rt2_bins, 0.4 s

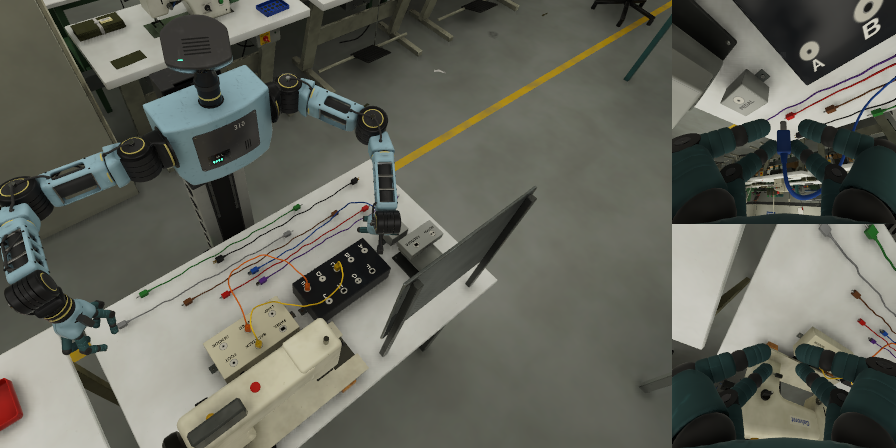R 390 -521 297, 21 15 -97, -57 82 0, 20, tips 19 -19 109, 19 18 108, -19 21 131, -19 -21 131. L 477 299 154, -40 32 -86, -65 -76 2, 23, tips 19 20 109, 19 -20 109, -19 -13 129, -19 13 130. Base. Camera 959 -329 1306, -41 38 -83, 61 79 6

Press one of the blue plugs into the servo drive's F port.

0 128 128 128 128 128 128 208 128 128 128 128 128 128 128 128 128 128 128 128 147 100 129 129 129 74 202 128 128 128 128 128 128 128 128 128 128 128 128 128 128 128
